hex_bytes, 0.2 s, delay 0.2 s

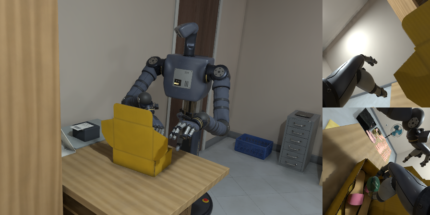R -1 540 1308, -17 96 -23, 82 1 -57, 31, tips 15 13 124, 15 73 125, 6 45 63, -10 43 56, -22 42 51. L 90 438 1060, -44 67 -60, 28 74 61, 90, tips 15 6 125, 24 -99 126, 7 -99 125, -10 -40 66, -21 -39 59. Base. Camera 661, 2 27 96, 100 -7 0

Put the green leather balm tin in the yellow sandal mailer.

8087FF80680F8087FBD6B800800800800800800800800800800800800800800800800800800800800800105800800800800800800800800800800800800800800800800800800
